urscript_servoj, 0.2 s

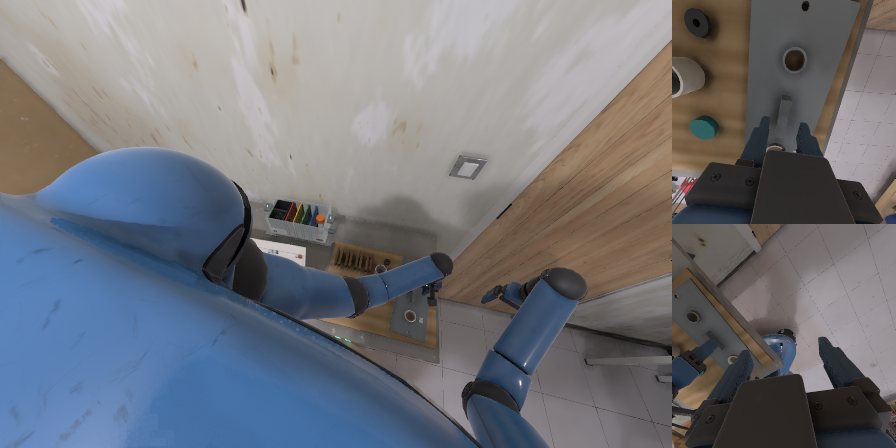R joints 4 20 92 0 -112 -4, 547 -251 216, 0 0 -100, 0 -100 0, 94. L joints -29 25 59 0 -84 48, 514 -27 75, -1 0 -100, 33 -95 0, 40. Torso joints 840. Base. Head 38 55. Camera 87 44 936, 45 35 -82, 62 -79 0
servoj([0.0757, 0.3510, 1.5976, -0.0001, -1.9488, -0.0758]) # right
rq_move(0) # right
servoj([-0.5091, 0.4357, 1.0222, 0.0020, -1.4637, 0.8405]) # left
rq_move(146) # left
set_torso([0.840])
set_base([0.000, 0.000, 0.0000])
set_head([0.6631, 0.9601])

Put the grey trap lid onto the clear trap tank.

servoj([-0.5101, 0.4367, 1.0035, 0.0020, -1.4463, 0.8392]) # left
rq_move(138) # left
set_base([0.000, 0.000, 0.0001])
